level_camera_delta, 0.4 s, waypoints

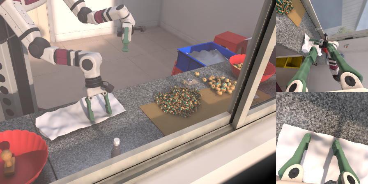R -103 661 810, 21 94 -27, -79 0 -62, 66. L -21 484 1099, 0 21 -98, 0 -98 -21, 30. Camera 1433, 4 56 83, 100 -8 0

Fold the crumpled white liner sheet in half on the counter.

R499501501500517500500 L500500500
